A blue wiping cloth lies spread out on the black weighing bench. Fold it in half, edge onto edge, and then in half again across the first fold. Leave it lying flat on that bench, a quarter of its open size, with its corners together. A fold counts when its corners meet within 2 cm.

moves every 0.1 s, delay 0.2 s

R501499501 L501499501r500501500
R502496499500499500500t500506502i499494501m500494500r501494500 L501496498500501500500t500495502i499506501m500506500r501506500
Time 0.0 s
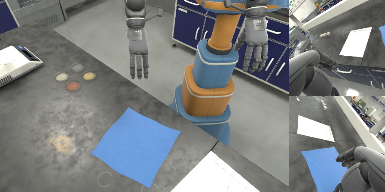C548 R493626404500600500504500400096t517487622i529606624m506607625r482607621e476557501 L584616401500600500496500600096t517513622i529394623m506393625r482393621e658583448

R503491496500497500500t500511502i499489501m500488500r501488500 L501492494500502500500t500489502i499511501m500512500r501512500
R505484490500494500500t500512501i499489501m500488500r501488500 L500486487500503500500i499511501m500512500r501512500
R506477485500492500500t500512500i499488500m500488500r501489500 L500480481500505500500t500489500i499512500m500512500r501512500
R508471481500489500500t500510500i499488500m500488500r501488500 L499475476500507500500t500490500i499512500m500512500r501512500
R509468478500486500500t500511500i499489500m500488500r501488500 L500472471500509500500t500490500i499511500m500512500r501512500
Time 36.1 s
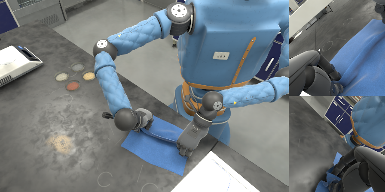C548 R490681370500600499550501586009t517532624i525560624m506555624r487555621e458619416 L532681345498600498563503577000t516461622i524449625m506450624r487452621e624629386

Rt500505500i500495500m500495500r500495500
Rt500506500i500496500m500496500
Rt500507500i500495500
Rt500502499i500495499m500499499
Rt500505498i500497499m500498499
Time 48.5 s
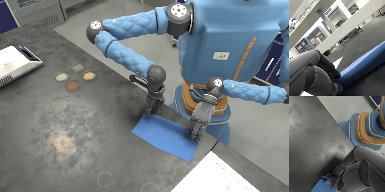C548 R500679385475584452539554574000t516540624i524551625m506550625r487548621e450611435 L541679360476586455540552576006t516463623i525442625m506439625r486438623e642656395

L499498498506500497500t500511500i501495500r499493499
L499498497506500497500t499508500i500499500
L499498497506500497500
L499498497506500497500m500500501
L499498497506500497500e495490494
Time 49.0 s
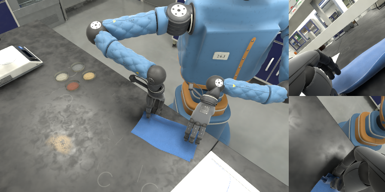C548 R500679385475584452539554574000t516540624i524551625m506550625r487548621e450611435 L540678358482592466543539582046t517485623i526423625m506423624r485423621e639652393

L499498497506500497500t500502501e495486492
L499498497507500497500t500498501e494485492
L498498497508500497500t500496501e493485493
L498499496508500496500t500496500e492482492
L498499496509500495500e491478491
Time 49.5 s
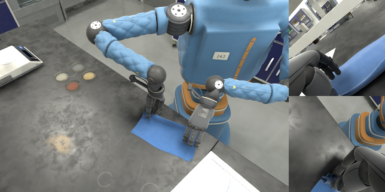C548 R500679385475584452539554574000t516540624i524551625m506550625r487548621e450611435 L540678357487596477545526586047t517487624i526423625m506423625r485422621e636647390

L499500497510500495500e491477492
L500501498510500495500e491480494
L500502499510500495500
L500504499510500496500
L500503499506500497500
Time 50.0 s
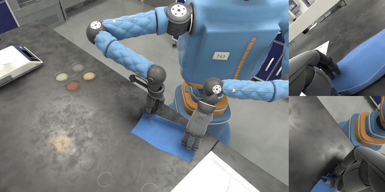C548 R500679385475584452539554574000t516540624i524551625m506550625r487548621e450611435 L539679355497600495546506588044t517484624i526423625m506423625r485422621e632636386

L501501500
L502501503500499500500
L503501504
L504501505500498500500
L505501506500496500500
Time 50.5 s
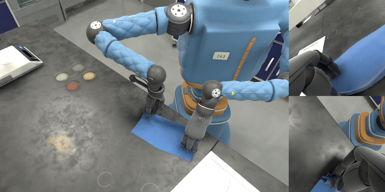C548 R500679385475584452539554574000t516540624i524551625m506550625r487548621e450611435 L539681355500600502546498589044t517484624i526423625m506423625r485422621e629635387

L505501506500496500500
L505501505500497500500
hold
hold
L502501502
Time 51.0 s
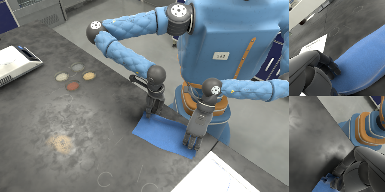C548 R500679385475584452539554574000t516540624i524551625m506550625r487548621e450611435 L540681357500600502541499591044t517484624i526423625m506423625r485422621e630636387

Lm500500499
hold
L501498501
L500495500t500497500i500503500m500502500r500503500e497494498
L500495500501500499500t500495500i500505500m500504501r500505500e497491497
L501497501e498491498
L501498502502500499500t500496500i500505500m500504501r500505500e499492498
L502498502502500499500t500496500i500505500m500505500r500505500e499493498
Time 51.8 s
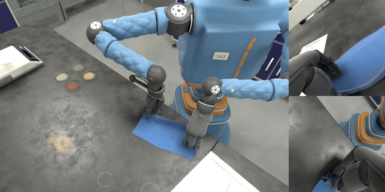C548 R500679385475584452539554574000t516540624i524551625m506550625r487548621e450611435 L540680357501600502541497591040t517481624i526425625m506424624r485425621e629634386

L501499502502500499500t500496500i500505500m500505500r500505500e499496499
L501498502502500500500t500496500i500505500m500506500r500505500
L501498502502500500500t500496500i500505500m500505500r500505500
L502498502502500499500t500495500i500505500m500506500r500505500
L501499503502500499500t500495500i500505500m500506500r500505500
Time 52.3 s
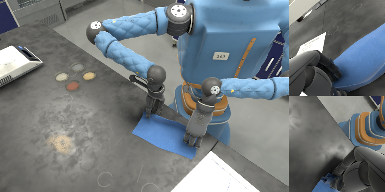C548 R500679385475584452539554574000t516540624i524551625m506550625r487548621e450611435 L540680358502600506541493591027t517476624i525433625m506432625r486432621e629631385

L501499502502500499500t500495500i500505500m500506500r500505500
L502499502502500499500t500495500i500505500m500506500r500505500
L502498502502500499500t500495500i500505500m500506500r500505500
L501498502502500499500t500495500i500505500m500506500r500505500
L501499502502501499500t500495500i499505500m500506500r500505500
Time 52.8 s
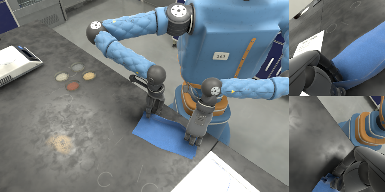C548 R500679385475584452539554574000t516540624i524551625m506550625r487548621e450611435 L541680359504599510541489591012t517469624i525440625m506441625r486440621e628631385

L501499502502501499500t500495500i499506500m500506500r500505500
L501499502502500500500t500495500i499506500m500506500r500505500
Lt500494500i499506499r500505500
Lt500493499m500504499r500505500
Lt501490497i499506498m500505498
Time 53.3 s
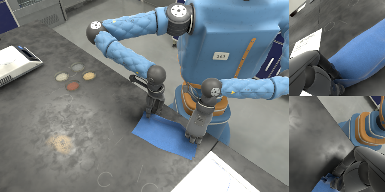C548 R500679385475584452539554574000t516540624i524551625m506550625r487548621e450611435 L541680359506599514541485590000t517463624i524447625m506449626r487448621e627630385

Lt503476490i499515494m500509495
Lt505463482i498522490m500513493
Lt506459479i498524488m500514492
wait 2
R501491501501500500500 L502491501499500500500e501490497
R501483501503501498500 L502483502498501501500e503482494
